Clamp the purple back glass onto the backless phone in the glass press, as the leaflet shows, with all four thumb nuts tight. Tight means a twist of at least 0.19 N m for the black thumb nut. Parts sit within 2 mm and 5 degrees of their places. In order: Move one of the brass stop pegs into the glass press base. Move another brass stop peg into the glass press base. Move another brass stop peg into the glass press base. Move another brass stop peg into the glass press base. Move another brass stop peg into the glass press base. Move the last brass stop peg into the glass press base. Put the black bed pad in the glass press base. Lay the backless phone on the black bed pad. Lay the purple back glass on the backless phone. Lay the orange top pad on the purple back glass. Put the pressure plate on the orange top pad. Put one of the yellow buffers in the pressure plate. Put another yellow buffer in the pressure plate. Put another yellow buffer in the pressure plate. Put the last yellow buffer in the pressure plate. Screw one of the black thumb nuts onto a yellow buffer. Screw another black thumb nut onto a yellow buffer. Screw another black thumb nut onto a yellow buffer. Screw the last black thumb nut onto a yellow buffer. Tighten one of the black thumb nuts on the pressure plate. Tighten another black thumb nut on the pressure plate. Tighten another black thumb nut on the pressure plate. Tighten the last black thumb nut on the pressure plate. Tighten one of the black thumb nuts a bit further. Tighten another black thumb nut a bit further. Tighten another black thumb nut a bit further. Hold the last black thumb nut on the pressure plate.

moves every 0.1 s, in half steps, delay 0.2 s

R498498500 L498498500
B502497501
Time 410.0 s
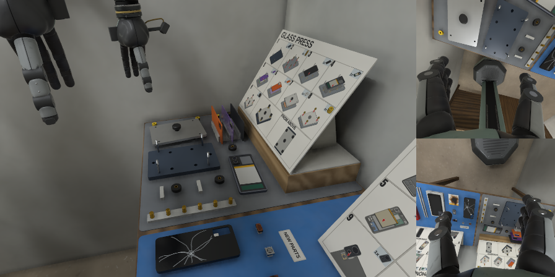C532 R439531341500600500457500590126t500425645i523574647m500574647r477574647e454453270 L453550415500600500543500410126t500576645i523426647m500426647r477426647e388467447

B507491503
B514482506
B520473509
B526466512
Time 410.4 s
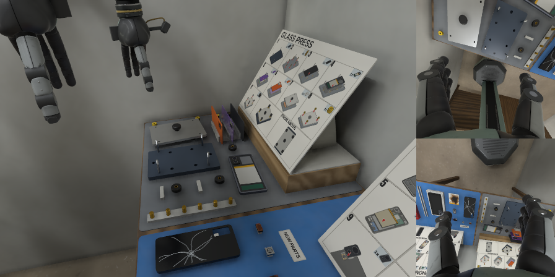C532 R441531341500600500456500590126t500425645i523574647m500574647r477574647e456453270 L455549415500600500544500410126t500576645i523426647m500426647r477426647e390467446

B532459514
B536453516
R498500498 B538450517
B540448518
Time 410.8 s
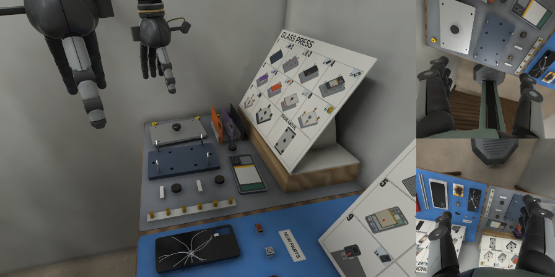C532 R459531336500600500453500588126t500425645i523574647m500574647r477574647e474453266 L470550410500600500547500412126t500576645i523426647m500426647r477426647e402467439

B541447519
B539449518
B537452516
B533456515
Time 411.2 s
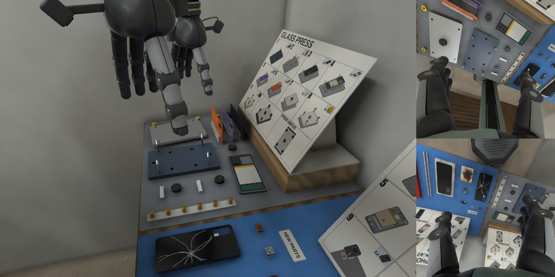C532 R485532329500600500448500585126t500425645i523574647m500574647r477574647e503453261 L491550404500600500552500414126t500576645i523426647m500426647r477426647e421467430

B530461514
B525467512
B518476508
B511485505
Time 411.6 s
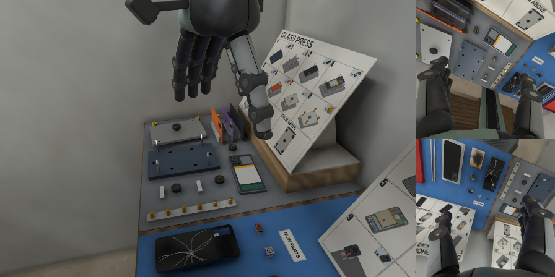C532 R505532325500600500444500583126t500425645i523574647m500574647r477574647e528453258 L509550400500600500556500417126t500576645i523426647m500426647r477426647e438467423

B505494502
hold
hold
hold
